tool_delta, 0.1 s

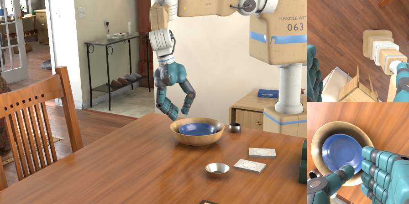R 76 515 1581, 22 97 -4, -97 22 11, 13, tips 0 -21 180, 43 18 184, 14 18 184, -14 18 184, -43 18 184. L 1015 207 1857, 1 100 0, -98 1 -22, 156, tips 0 97 180, 43 -93 183, 14 -93 183, -14 -93 183, -43 -93 183. Camera 641, -1 29 96, 100 4 0

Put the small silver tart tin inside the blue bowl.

R520490505500502508511t500494500i500505500m500505500r500505500l500505500 L499500500
